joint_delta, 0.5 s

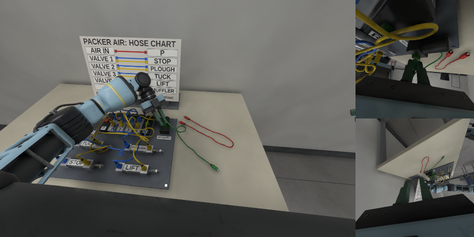R joints 102 84 -70 75 134 -88 -77, 463 -519 252, 26 70 -67, -94 34 0, 25. L joints 91 22 -69 56 112 -100 -100, 519 109 75, -53 -51 -67, 70 -71 -2, 13. Torso joints 435. Base. Head 5 50. Camera 174 7 522, 64 6 -76, 9 -100 0

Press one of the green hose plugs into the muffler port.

R501498501498499499501500 L495495497491489503493488 B500500500
